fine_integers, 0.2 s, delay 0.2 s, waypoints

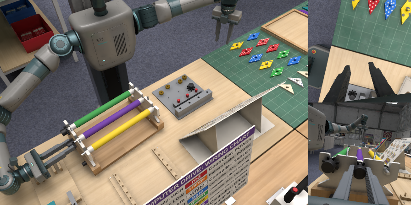R 527 -388 974, -15 99 0, 99 15 0, 28. L 397 498 1060, 0 0 -100, 87 50 0, 45. Base. Camera 1224 -318 1902, -58 28 -76, 49 87 -6
52711,-38766,97426,-10953,-12768,-10933,2789,39710,49771,105989,-15739,-27162,21,4530,0,0,0

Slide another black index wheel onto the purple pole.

52687,-38467,97433,-11064,-12865,-10868,34,39707,49778,105991,-15874,-27193,116,4530,0,-39,-2
